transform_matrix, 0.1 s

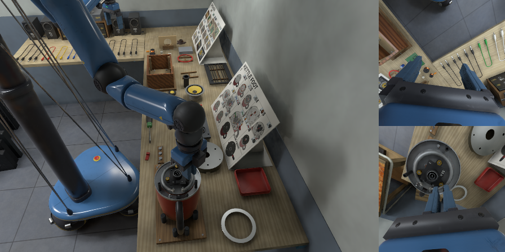R 123 -742 242, 0 0 -100, 100 4 0, 13. L 521 309 270, 0 0 -100, -16 99 0, 94. Base. Camera -160 -1034 841, 49 51 -70, 72 -70 0
right matrix: -0.040 0.999 -0.004 0.123 0.999 0.040 0.000 -0.742 0.000 -0.003 -1.000 0.242; gripper: 0.013
left matrix: -0.987 -0.159 -0.001 0.521 -0.159 0.987 0.000 0.309 0.001 0.000 -1.000 0.270; gripper: 0.094
base: 0.000 0.000 0.000

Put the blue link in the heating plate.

right matrix: 0.021 1.000 -0.004 0.145 1.000 -0.021 0.001 -0.703 0.001 -0.004 -1.000 0.250; gripper: 0.020
left matrix: -0.987 -0.159 -0.001 0.520 -0.159 0.987 -0.001 0.309 0.001 0.000 -1.000 0.270
